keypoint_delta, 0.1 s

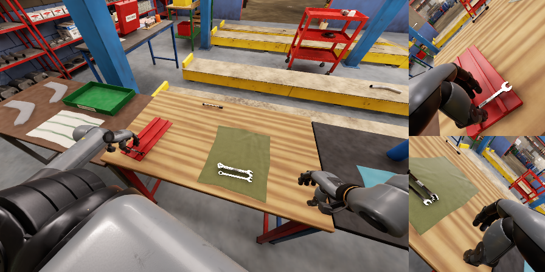R 349 508 184, 0 100 0, 11 0 99, 50, tips 17 13 124, 27 80 125, 6 80 124, -16 80 121. L -365 610 446, 0 100 0, -45 0 -89, 32, tips 16 -22 124, 26 -71 125, 6 -71 125, -13 -40 66. Base. Camera 652, 0 76 65, 100 0 0

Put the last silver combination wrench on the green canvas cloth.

R500500500501500504500500495t499500500i500500500m500500500r500500500 L501506500502500504498500496t500500500i500500500m500500500r500500500
